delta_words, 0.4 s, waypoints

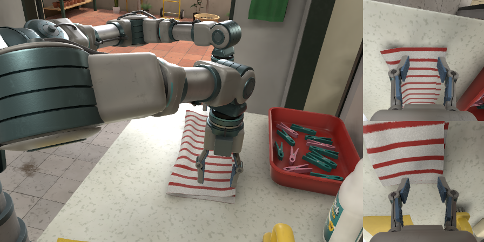R 97 418 479, 0 100 0, 99 0 -13, 56. L 127 417 797, 0 100 0, 99 0 -14, 56. Camera 463, 3 51 86, 100 -5 0

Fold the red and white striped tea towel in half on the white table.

R left 20 up 59 away 3 tipaway 0 open 24 L left 20 up 59 away 3 open 24
